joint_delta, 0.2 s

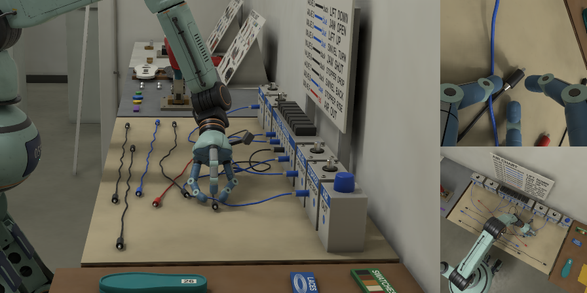R joints 8 54 94 105 -49 27, 491 -267 807, -1 -75 -66, -87 -32 38, 30, tips 0 -23 147, 20 12 147, -19 11 147. Torso joints 280. Base. Camera 401 -1763 1344, 7 96 -28, 100 -6 2

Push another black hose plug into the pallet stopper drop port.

R498508497481481519499t500500500i500499500m500500500 B500500500
